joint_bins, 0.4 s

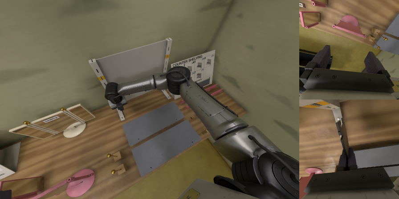R joints 81 19 -98 80 -97 78 -110, 575 -59 151, 0 0 -100, -14 -99 0, 3. L joints -12 121 20 131 117 -76 46, 350 341 409, 0 0 -100, 0 -100 0, 94. Torso joints 381. Head -35 58. Camera 216 -40 736, 43 -30 -85, -57 -82 0

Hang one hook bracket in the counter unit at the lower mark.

124 114 128 104 128 125 119 0 128 128 128 128 128 128 128 255 128 128 128
